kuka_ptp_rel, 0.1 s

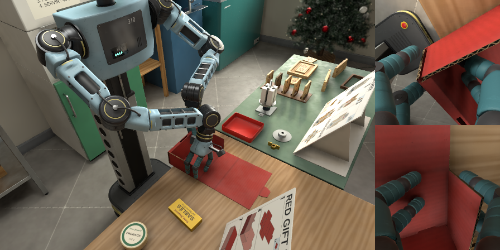R joints 54 4 -79 60 -137 95 -33, 481 -69 845, 0 -33 -94, -1 -94 33, 43, tips 19 -26 130, 19 33 131, -19 34 131, -19 -25 130. L joints 44 30 -79 104 -131 87 41, 365 67 854, 0 0 -100, 86 -51 0, 30, tips 18 18 129, 19 -28 131, -19 -7 130, -19 40 132. Torso joints 799. Base. Camera 867 -534 1578, -51 57 -65, 77 63 -6

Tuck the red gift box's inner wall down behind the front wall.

R: GRIP(46.1)
L: GRIP(22.3)
L: SET_thumb({thumb_x 0.0, thumb_y -1.1, thumb_z -0.2})
L: SET_index({index_x 0.0, index_y 1.3, index_z 0.0})
L: SET_middle({middle_x 0.0, middle_y 1.0, middle_z -0.5})
L: SET_ring({ring_x 0.0, ring_y -1.4, ring_z 0.1})
